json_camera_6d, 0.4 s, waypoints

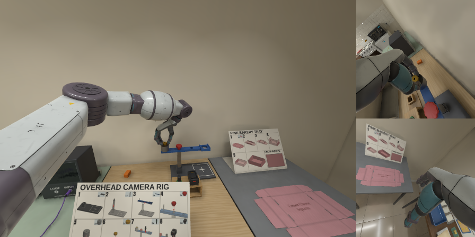R 755 167 155, 0 95 30, 41 -27 87, 119, tips 21 -13 152, 30 130 154, 6 130 155. L -84 150 779, 1 95 30, 100 -2 1, 20, tips 22 -38 152, 30 -78 154, 6 -79 154. Base. Head 25 17. Camera 1451, 0 -95 -30
{"right": {"position": [0.755, 0.167, 0.155], "rotation": [-0.910, -0.125, 0.395, 0.415, -0.270, 0.869], "gripper": 0.119, "thumb": [0.021, -0.013, 0.152], "index": [0.030, 0.130, 0.154], "middle": [0.006, 0.130, 0.155]}, "left": {"position": [-0.084, 0.150, 0.779], "rotation": [-0.015, -0.297, 0.955, 1.000, -0.019, 0.010], "gripper": 0.020, "thumb": [0.022, -0.038, 0.152], "index": [0.030, -0.078, 0.154], "middle": [0.006, -0.079, 0.154]}, "base": [0.000, 0.000, 0.000], "head": [0.428, 0.302]}

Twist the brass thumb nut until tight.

{"right": {"position": [0.754, 0.166, 0.154], "rotation": [-0.910, -0.123, 0.397, 0.415, -0.272, 0.868], "gripper": 0.119, "thumb": [0.021, -0.013, 0.152], "index": [0.030, 0.130, 0.154], "middle": [0.006, 0.130, 0.155]}, "left": {"position": [-0.082, 0.150, 0.778], "rotation": [0.733, -0.216, 0.646, 0.681, 0.208, -0.703], "gripper": 0.003, "thumb": [0.022, -0.048, 0.150], "index": [0.029, -0.070, 0.153], "middle": [0.006, -0.074, 0.153]}, "base": [0.000, 0.001, -0.001], "head": [0.428, 0.302]}
